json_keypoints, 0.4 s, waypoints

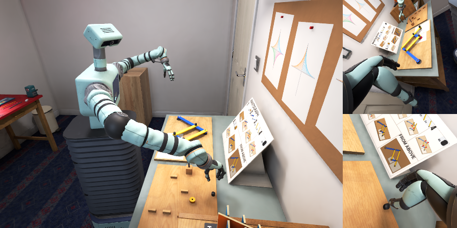R 548 -492 90, 0 0 -100, 98 21 0, 30, tips 13 18 105, 17 61 106, 4 61 105. L 420 368 273, 0 0 -100, -50 87 0, 81, tips 13 10 103, 18 -89 104, 3 -90 105. Base. Camera 348 -1105 734, 5 88 -46, 100 -8 -5
{"right": {"points": [547.9, -492.2, 209.6, 523.2, -497.7, 89.7, 572.4, -487.1, 89.6], "thumb": [13.0, 17.9, 104.6], "index": [17.3, 60.9, 105.8], "middle": [3.8, 60.8, 105.2]}, "left": {"points": [419.8, 368.0, 392.7, 394.8, 411.9, 272.8, 445.2, 324.9, 272.6], "thumb": [12.8, 10.3, 103.3], "index": [17.8, -89.0, 104.3], "middle": [3.4, -89.5, 105.2]}, "base": [0.0, 0.0, 0.000]}

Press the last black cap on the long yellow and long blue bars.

{"right": {"points": [544.1, -515.9, 166.1, 519.3, -521.3, 46.1, 568.5, -510.7, 46.0], "thumb": [13.2, 17.9, 104.6], "index": [17.2, 60.9, 105.8], "middle": [3.8, 60.7, 105.2]}, "left": {"points": [420.2, 368.1, 392.9, 395.0, 412.0, 273.1, 445.4, 325.0, 272.8]}, "base": [0.1, -0.2, 0.000]}
